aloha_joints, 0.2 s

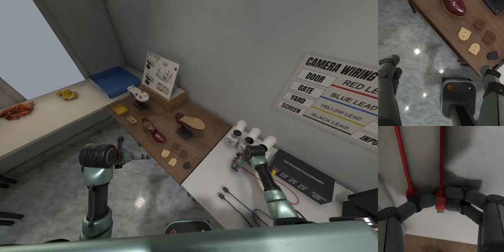R joints 1 17 88 20 -76 -141, 470 -332 4, 22 5 -97, -75 65 -13, 11, tips 0 -15 128, 12 14 130, -12 13 130. L joints -5 7 138 6 -108 95, 421 249 235, 42 0 -91, 0 -100 0, 126, tips 0 75 145, 12 -74 147, -12 -74 147. Torso joints 807. Base. Camera 130 -4 786, 65 -4 -76, -6 -100 0
[-0.096, 0.114, 2.415, 0.104, -1.878, 1.660, 1.00, 0.000, 0.075, 0.145, 0.012, -0.074, 0.147, -0.012, -0.074, 0.147, 0.011, 0.297, 1.529, 0.353, -1.323, -2.464, 0.09, 0.000, -0.015, 0.128, 0.012, 0.014, 0.130, -0.012, 0.013, 0.130, 0.807, 0.000, 0.000, 0.000]

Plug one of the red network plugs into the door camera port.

[-0.095, 0.112, 2.414, 0.102, -1.879, 1.659, 1.00, 0.000, 0.075, 0.145, 0.012, -0.074, 0.147, -0.012, -0.074, 0.147, 0.013, 0.297, 1.524, 0.355, -1.321, -2.466, 0.00, 0.000, -0.002, 0.121, 0.012, 0.002, 0.124, -0.012, 0.001, 0.124, 0.807, 0.000, 0.000, 0.000]
